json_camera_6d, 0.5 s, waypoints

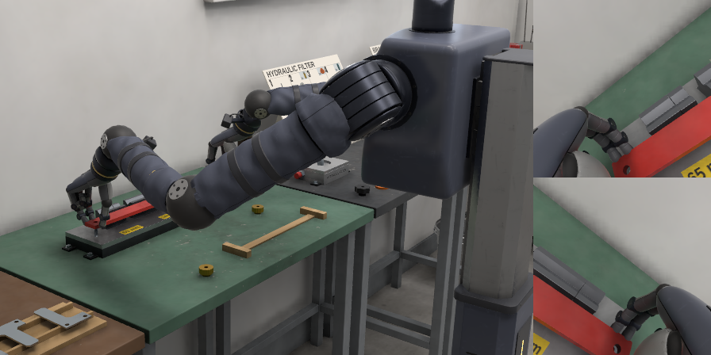R -113 -10 2041, -1 95 30, -80 -19 57, 28, tips 15 23 124, 24 66 126, 7 66 125, -10 42 56, -22 42 51. L -371 92 1713, -1 95 31, 80 19 -57, 28, tips 15 -25 124, 24 -68 125, 6 -68 125, -10 -42 56, -22 -41 51. Base. Camera 689, 1 -95 -31
{"right": {"position": [-0.113, -0.010, 2.041], "rotation": [-0.605, 0.233, -0.761, -0.796, -0.194, 0.574], "gripper": 0.028, "thumb": [0.015, 0.023, 0.124], "index": [0.024, 0.066, 0.126], "middle": [0.007, 0.066, 0.125], "ring": [-0.010, 0.042, 0.056], "little": [-0.022, 0.042, 0.051]}, "left": {"position": [-0.371, 0.092, 1.713], "rotation": [0.601, -0.242, 0.762, 0.799, 0.194, -0.569], "gripper": 0.028, "thumb": [0.015, -0.025, 0.124], "index": [0.024, -0.068, 0.125], "middle": [0.006, -0.068, 0.125], "ring": [-0.010, -0.042, 0.056], "little": [-0.022, -0.041, 0.051]}, "base": [0.000, 0.000, 0.000]}

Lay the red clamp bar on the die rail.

{"right": {"position": [-0.115, 0.004, 2.047], "rotation": [-0.604, 0.234, -0.762, -0.797, -0.194, 0.572], "gripper": 0.013, "thumb": [0.018, 0.058, 0.111], "index": [0.021, 0.047, 0.118], "middle": [0.006, 0.050, 0.118], "ring": [-0.011, 0.042, 0.057], "little": [-0.021, 0.042, 0.051]}, "left": {"position": [-0.373, 0.106, 1.718], "rotation": [0.601, -0.241, 0.762, 0.799, 0.195, -0.569], "gripper": 0.013, "thumb": [0.018, -0.059, 0.111], "index": [0.022, -0.050, 0.119], "middle": [0.005, -0.051, 0.118], "ring": [-0.010, -0.042, 0.057], "little": [-0.021, -0.041, 0.051]}, "base": [0.000, 0.000, 0.000]}
